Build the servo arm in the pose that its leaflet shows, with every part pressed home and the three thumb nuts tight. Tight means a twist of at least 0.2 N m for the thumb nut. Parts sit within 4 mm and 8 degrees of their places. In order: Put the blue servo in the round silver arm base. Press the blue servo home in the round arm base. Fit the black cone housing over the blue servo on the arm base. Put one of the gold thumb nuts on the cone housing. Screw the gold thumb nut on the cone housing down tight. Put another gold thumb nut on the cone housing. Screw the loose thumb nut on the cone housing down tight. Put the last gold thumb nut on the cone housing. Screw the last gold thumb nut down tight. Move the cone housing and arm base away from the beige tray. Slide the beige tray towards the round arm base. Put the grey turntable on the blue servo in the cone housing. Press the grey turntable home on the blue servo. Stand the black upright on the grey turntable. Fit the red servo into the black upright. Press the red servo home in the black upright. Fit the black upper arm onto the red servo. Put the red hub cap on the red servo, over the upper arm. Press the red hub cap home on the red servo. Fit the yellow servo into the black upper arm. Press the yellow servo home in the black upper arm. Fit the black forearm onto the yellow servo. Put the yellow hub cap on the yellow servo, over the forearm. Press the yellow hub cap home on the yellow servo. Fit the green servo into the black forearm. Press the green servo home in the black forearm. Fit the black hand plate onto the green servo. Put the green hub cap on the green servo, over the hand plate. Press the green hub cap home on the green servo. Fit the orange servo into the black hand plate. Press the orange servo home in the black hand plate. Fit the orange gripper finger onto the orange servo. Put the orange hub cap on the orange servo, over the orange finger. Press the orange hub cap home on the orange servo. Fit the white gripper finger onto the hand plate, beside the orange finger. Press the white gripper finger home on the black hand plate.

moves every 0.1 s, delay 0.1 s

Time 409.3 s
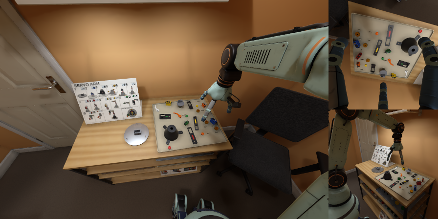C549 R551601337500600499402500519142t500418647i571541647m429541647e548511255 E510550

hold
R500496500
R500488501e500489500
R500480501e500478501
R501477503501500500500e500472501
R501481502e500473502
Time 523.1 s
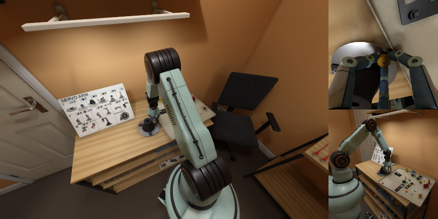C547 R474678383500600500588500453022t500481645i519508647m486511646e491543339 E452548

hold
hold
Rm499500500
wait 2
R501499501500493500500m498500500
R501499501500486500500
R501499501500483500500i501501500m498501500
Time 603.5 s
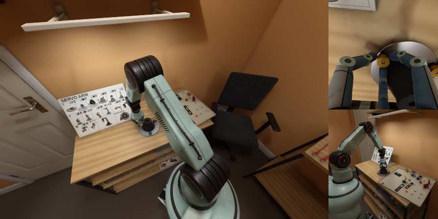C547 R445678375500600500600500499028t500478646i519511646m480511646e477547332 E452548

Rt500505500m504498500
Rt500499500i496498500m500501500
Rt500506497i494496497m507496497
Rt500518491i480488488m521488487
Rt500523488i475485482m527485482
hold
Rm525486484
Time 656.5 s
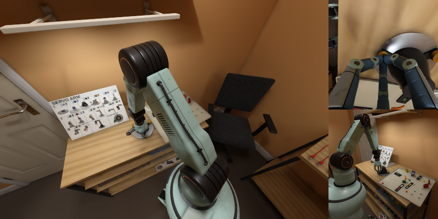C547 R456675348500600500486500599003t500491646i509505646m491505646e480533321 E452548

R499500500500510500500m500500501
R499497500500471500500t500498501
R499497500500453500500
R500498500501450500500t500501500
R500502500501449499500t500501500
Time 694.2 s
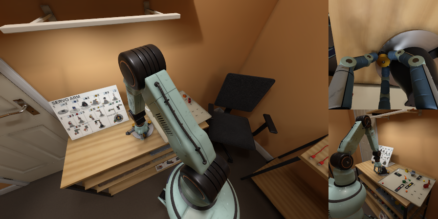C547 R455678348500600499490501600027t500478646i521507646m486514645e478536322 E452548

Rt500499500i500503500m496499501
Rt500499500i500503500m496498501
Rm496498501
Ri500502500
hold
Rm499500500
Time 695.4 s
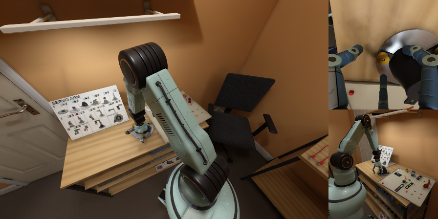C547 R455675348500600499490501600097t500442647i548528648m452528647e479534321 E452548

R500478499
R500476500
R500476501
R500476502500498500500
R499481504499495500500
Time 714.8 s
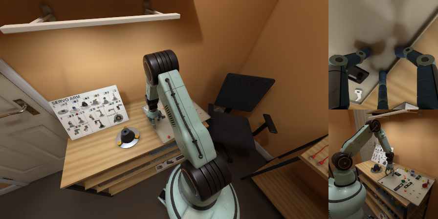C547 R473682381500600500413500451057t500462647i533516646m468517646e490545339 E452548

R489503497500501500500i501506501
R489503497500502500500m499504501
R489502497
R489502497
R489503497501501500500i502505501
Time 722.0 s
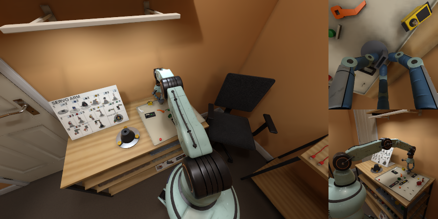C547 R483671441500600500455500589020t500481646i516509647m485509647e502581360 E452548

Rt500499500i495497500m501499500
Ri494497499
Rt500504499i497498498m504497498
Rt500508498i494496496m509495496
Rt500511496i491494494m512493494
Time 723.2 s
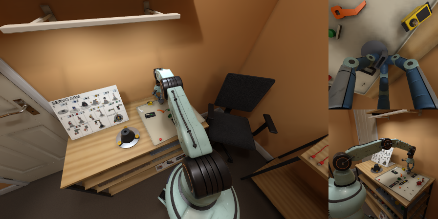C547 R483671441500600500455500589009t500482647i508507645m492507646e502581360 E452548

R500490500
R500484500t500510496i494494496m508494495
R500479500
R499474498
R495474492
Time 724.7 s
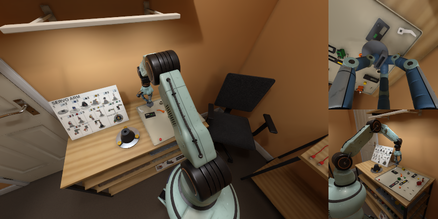C547 R461650407501600499456502590009t500482647i508506645m493507645e491544339 E452548

R471494459498501499500
R471494458
R472494458498501500500m505492496
R472494457
R472495459
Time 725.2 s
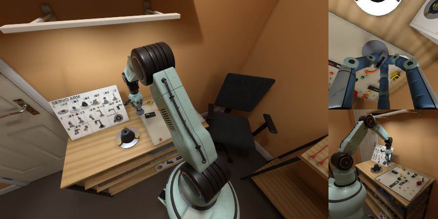C547 R445647384502600497458504591009t500482647i508506645m493506645e484535327 E452548

R471495458498501500500m507494495
R472494459
R474496461
R476499465499500500500
R482503474
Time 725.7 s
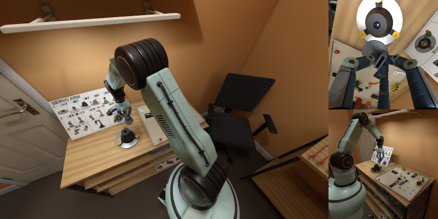C547 R430644361502600495459505591009t500482647i508506645m493507645e479531316 E452548

R489506484
R495507491499500500500
R498506497
hold
hold
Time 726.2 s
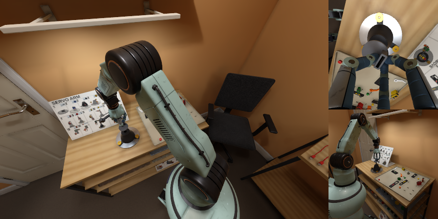C547 R424647353503600494459506591009t500482647i508506645m493507645e475531313 E452548

hold
R500503500499501500500
R500506499498502499500
R499507499
R499507499499501499500
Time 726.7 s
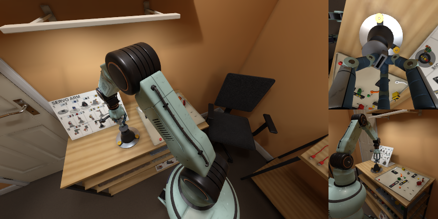C547 R424649353503600492461508592009t500482647i508506645m493507645e475532314 E452548

hold
R500501500m506493496
hold
hold
R500500500501500500500
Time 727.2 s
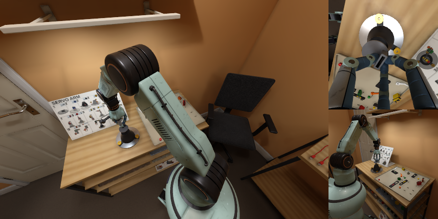C547 R424650352504600492462509592009t500482647i508506645m493506645e474534314 E452548

R500501499
R500501499501500500500
R500502500
R500503500
R500504500
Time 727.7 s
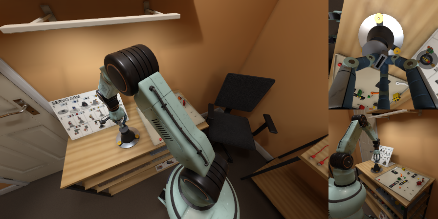C547 R424651352504600493462508592009t500482647i508506645m493506645e474533314 E452548

R500504500
R500505500
R500506500
R500506500
R500505500
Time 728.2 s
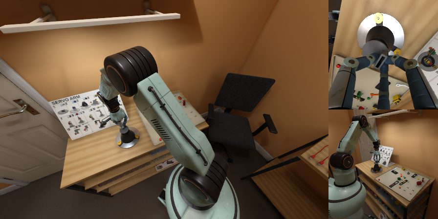C547 R424654352504600493462508592009t500482647i508506645m493506645e473535315 E452548

R500505500
R500505500
R500505500
R500505500
R500505500
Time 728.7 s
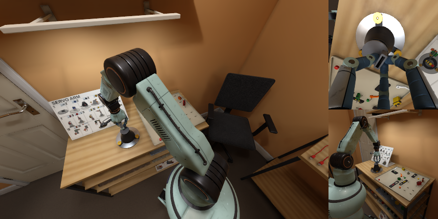C547 R424657352504600493462508592009t500482647i508506645m493506645e472536316 E452548

R500505500
R500503500
R500502500
Ri493495496m505492496
R500501500
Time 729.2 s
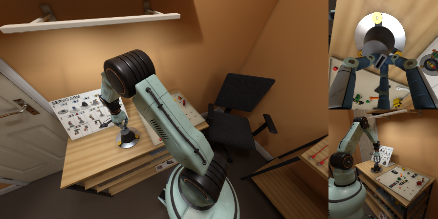C547 R424658352504600493462508592009t500482647i508506645m493506645e471537316 E452548

R500502500
Ri494494496m507494495
R500502500
hold
R500502500
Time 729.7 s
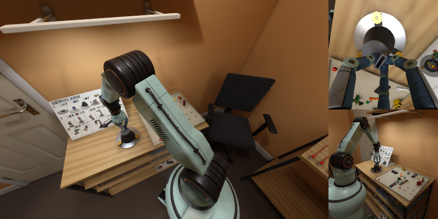C547 R424659352504600493462508592008t500482647i507506645m493507645e471538317 E452548

R500500500
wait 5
Rt500506498i496497498m504496498
Rt500501500i499499500m501499500
Rt500498500i502501500m499501500
Rt500496500i503502500m497502500
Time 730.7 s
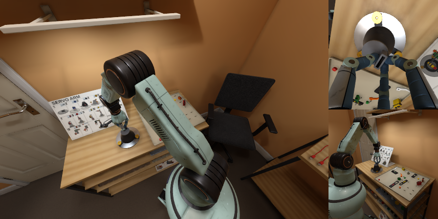C547 R424659352504600493462508592010t500481647i508507645m493507646e471538317 E452548

Rt500493499i509504500m490505500
Rt500489499i515507501m483507500
Rt500494499i513505501m486505501
Rt500498500i508503501m492503501
Rm497501501
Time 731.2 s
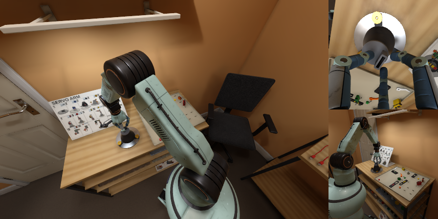C547 R424659352504600493462508592038t500471646i522513646m478514646e471538317 E452548

hold
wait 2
R500500500503500501500
R501501501505500503500
R501502501505499503500
R500504500503499502500
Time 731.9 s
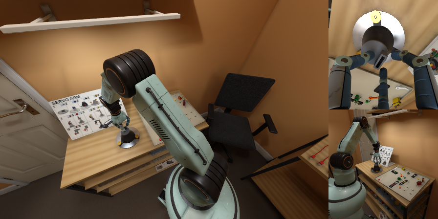C547 R424660353502600497461504592039t500472647i523514646m476514646e471536316 E452548

R499504500502500501500
R500505500
R500508501
R500510501
R500511501
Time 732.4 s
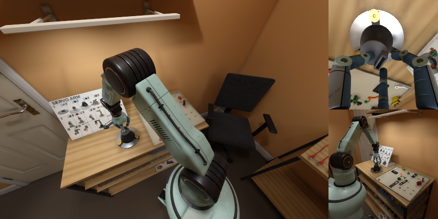C547 R424660353500600500461500592039t500472646i523514646m476514646e471536315 E452548

R499511501t500499502
R499508501
R499506502
R499501502
R500497501t500498502
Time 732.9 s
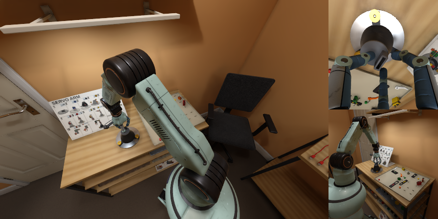C547 R424661353501600499461501592039t500473646i523514646m476514646e471536316 E452548

R500495500
R500494500501500501500
R500496500t500501499
hold
hold
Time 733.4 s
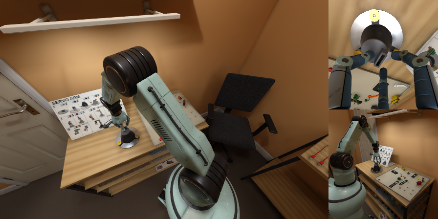C547 R424658353500600500461500592039t500472647i523514646m476514646e472535314 E452548

hold
R500498500t500499500i502501500m499500500
R500495500
R500490500
R500485500
R500482500
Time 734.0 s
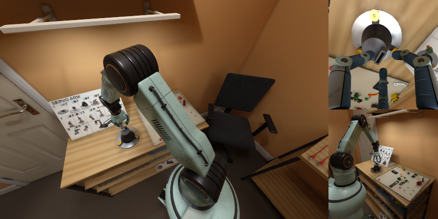C547 R424655353500600500461500592041t500471647i525515646m475514646e473533314 E452548

R500482500
R500485500
R500489500
hold
hold
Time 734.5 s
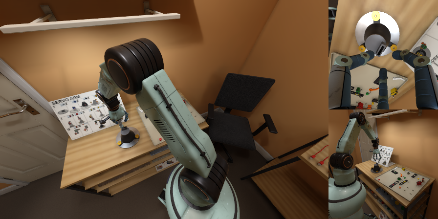C547 R424647353500600500461500592042t500471647i525515646m475514646e476529311 E452548

hold
B499498500
B496493500
B493486500
R502499501 B489479500
B487473500
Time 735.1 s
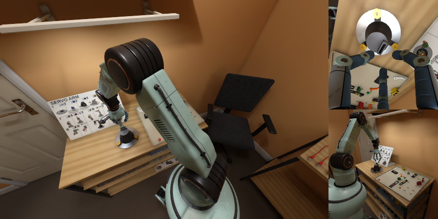C547 R424647353500600500461500592042t500471647i525515646m475514646e477529311 E452548

B484469500
B484468500
B484469500
B485470500
B487475500
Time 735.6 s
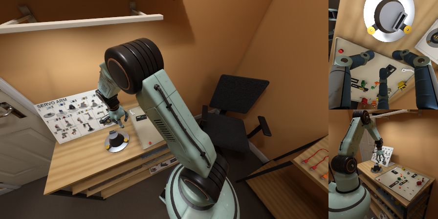C547 R424647353500600500461500592042t500471647i525515646m475514646e476529311 E452548

B490481500
B494488500
hold
hold
hold
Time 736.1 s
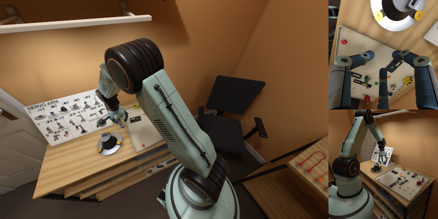C547 R424647353500600500461500592042t500471647i525515646m475514646e476529311 E452548

hold
hold
hold
hold
hold
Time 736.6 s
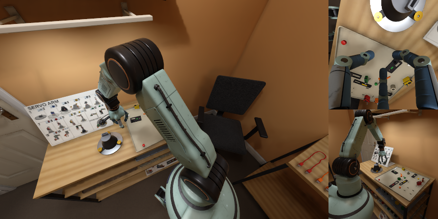C547 R424647353500600500461500592042t500471647i525515646m475514646e476529311 E452548

R503501505500502500500
R507503511500504500500
R511506521500506500500
R516508530500509500500
R520510537500512500500
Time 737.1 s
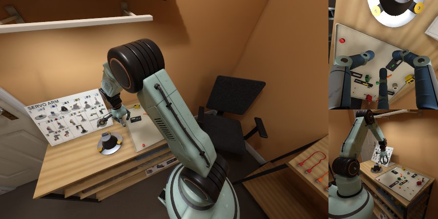C547 R427648358500600500466500594042t500471647i525515646m475514646e477531314 E452548

R524511542500514500500
R524511543500514500500
R524511543500514500500
R524512543501514500500
R523512542501514500500
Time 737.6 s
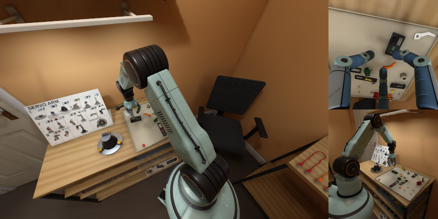C547 R439654380500600499491501600042t500471647i525515646m475514646e481538327 E452548

R524511543501514500500
R525511544500514500500
R524512543500514500500
R524512543501514500500
R524511543501513500500
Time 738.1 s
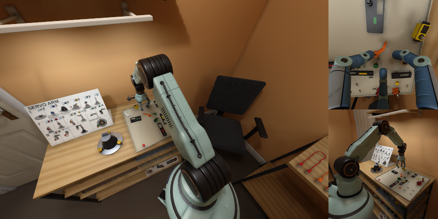C547 R452661404500600499518501598042t500471647i525515646m475514646e486550340 E452548

R524511544501514500500
R523512543501514500500
R523512542501514500500
R521510537500512500500
R519509533500511499500
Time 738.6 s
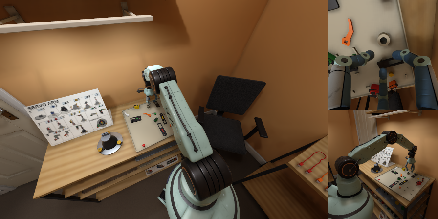C547 R465667427500600499543501590042t500471647i525515646m475514646e492568353 E452548

R513507524501508500500
R507504515501504500500
R504501507501502500500
hold
hold
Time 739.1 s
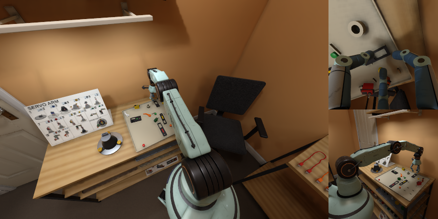C547 R472670439500600499554501584042t500471647i525515646m475514646e497585359 E452548

hold
R500504499
R500509499
R501514499500501500500
R501518499
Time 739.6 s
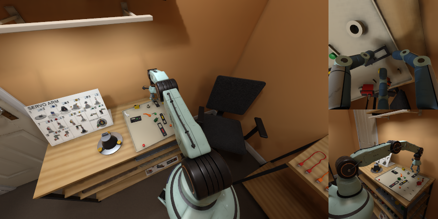C547 R472672439500600499554500584042t500471647i525515646m475514646e496585359 E452548

R501519498
R501517499
R501511500
R500507500
R500503500
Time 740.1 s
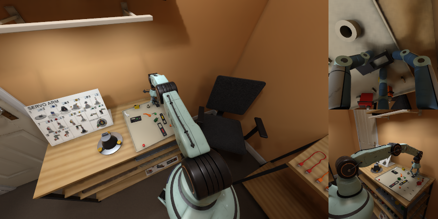C547 R473681438500600500555500583042t500471647i525515646m475514646e497590360 E452548

hold
hold
Rt500505500i497498500m504498500
hold
Rt500505500i497498500m504498500
Rt500501500i497498501m500499500
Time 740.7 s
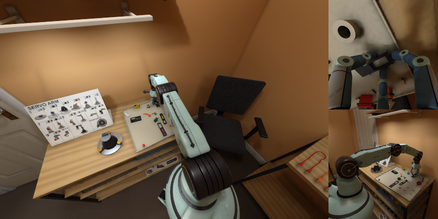C547 R473681438500600500555500583036t500475647i523514646m478513647e497590360 E452548

Ri497498501
Rt500502499i500500499m501499499
Rt500506498i496498498m507496498
Rt500509497i492495496m511494496
hold
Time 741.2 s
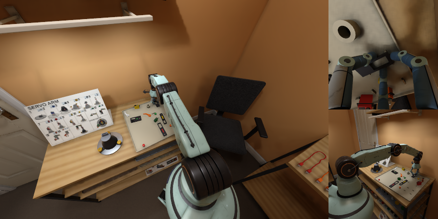C547 R473681438500600500555500583033t500476647i521512646m479513647e496590360 E452548

Rt500508497i492495497
Rm509493496
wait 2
R500498500
R500495500
R500490500
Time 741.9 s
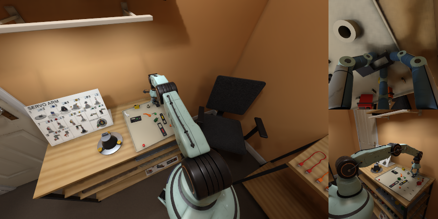C547 R472681438500600500555500583031t500477647i520512646m479513646e497590360 E452548

R499485499
R495480496
R489478492
R480481486
R471485480
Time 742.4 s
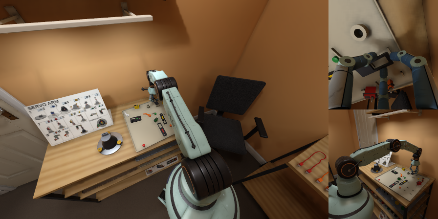C547 R469671436500600500555500583031t500477647i520512646m479513646e495582358 E452548

R468490476500499499500
R469494475499496498500
R478498478498492497500
R486501481498489496500i492496497m509492496
R494503484498487494500
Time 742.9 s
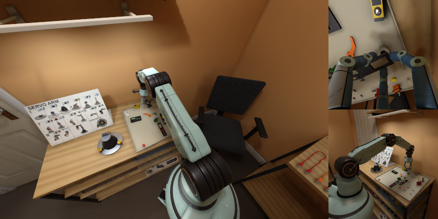C547 R455668423504600499548499588031t500477647i520512646m479513646e487571352 E452548

R498504485498485493500
R500504487497484493500
R500504486497483493500
R500504487497483493500i492496496m510492495
R501503488497484493500t500509497
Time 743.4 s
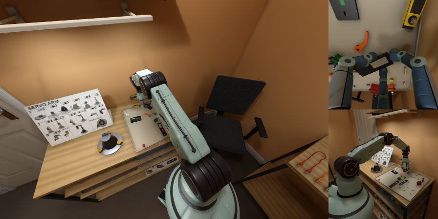C547 R454670415516599497520499598031t500477647i520512646m479512646e481570349 E452548

R501504487496484493500i492495496
R501503488496484493500i492495497m511492495
R501502488496484493500
R501502488497484493500
R501501489496484493500
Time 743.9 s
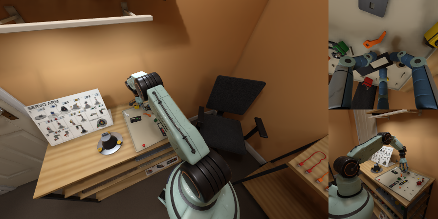C547 R455671409530595498489506599031t500477647i520512646m479512646e477569346 E452548

R501501490496484493500
R501501490496484493500
R501500490496485493500
R500499490495484493500
R501499490495484493500
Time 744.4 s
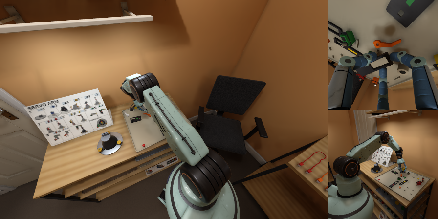C547 R456671403542591502461516591031t500477647i520512646m479512646e473568343 E452548

R501499491495484493500
R500499492495485492500
R501499492495485492500
R501498491495484492500
R500497492495485493500
